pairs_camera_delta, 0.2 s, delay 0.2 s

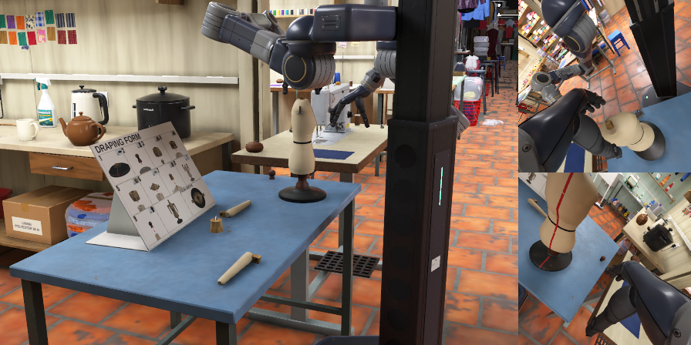R 320 -171 1924, 1 97 23, -97 -5 24, 96, tips 15 -12 123, 21 106 124, 4 106 125, -13 106 122, -28 105 102. L 135 -263 1745, 3 97 23, -98 -1 19, 88, tips 15 5 124, 21 -98 126, 4 -98 126, -13 -95 122, -28 -95 107. Base. Camera 520, -1 -97 -24

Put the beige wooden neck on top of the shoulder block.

R: position x=+0 y=+0 z=+0 thumb thumb_x=+0 thumb_y=+0 thumb_z=+1 index index_x=+0 index_y=+0 index_z=+1 middle middle_x=+0 middle_y=+0 middle_z=+0 ring ring_x=+0 ring_y=+0 ring_z=+0 little little_x=+0 little_y=+0 little_z=+0 | L: position x=-42 y=+4 z=-52 rotation rx=-0.2 ry=-2.7 rz=-0.5 grip=-23 thumb thumb_x=+0 thumb_y=-12 thumb_z=+0 index index_x=+0 index_y=+11 index_z=+0 middle middle_x=+0 middle_y=+12 middle_z=+0 ring ring_x=+0 ring_y=+9 ring_z=+0 little little_x=+0 little_y=+6 little_z=+2 | base forward=+0 left=+0 turn_left=+0.0
